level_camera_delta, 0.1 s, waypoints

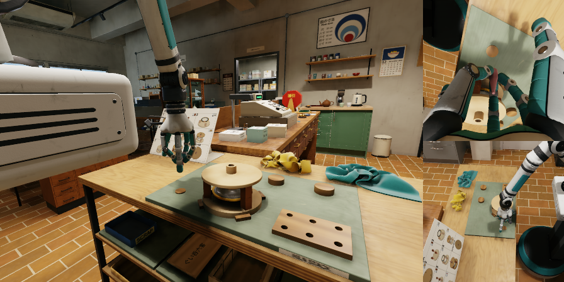R -111 193 612, 0 100 0, 90 0 44, 13, tips 0 -13 147, 91 -30 144, 9 12 147, -9 13 146, -91 -29 144. Base. Camera 325, -1 22 98, 100 4 0

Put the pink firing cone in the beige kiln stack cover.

R514470491499500500487t500507496i500500500m495493496r503496497l500500500 B500500500
